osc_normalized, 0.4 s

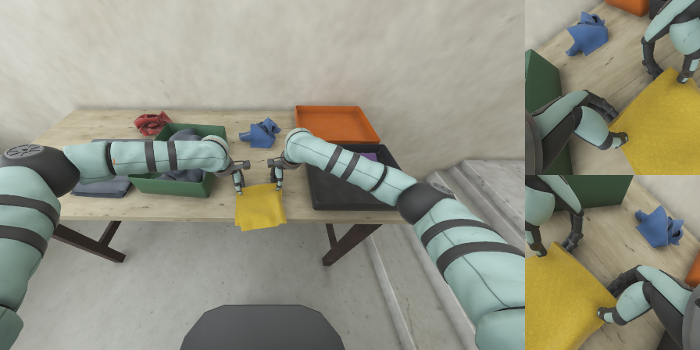R 536 -47 823, -40 10 -91, 90 24 -37, 28, tips 12 19 104, 18 59 106, 4 59 105. L 519 74 823, -36 -24 -90, -93 -1 37, 28, tips 12 -19 104, 18 -60 105, 3 -60 105. Base. Head 0 40. Camera 169 0 1319, 64 0 -77, 0 -100 0

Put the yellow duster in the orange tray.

[-0.001, 0.001, -0.011, 0.000, 0.000, 0.000, 0.37, 0.000, 0.016, 0.000, 0.000, -0.013, 0.000, 0.000, -0.018, 0.001, -0.005, 0.004, -0.014, 0.000, 0.000, 0.000, 0.37, 0.000, -0.016, 0.000, 0.000, 0.019, 0.000, 0.000, 0.016, 0.000, 0.000, 0.000, 0.000, 0.000, 0.000]
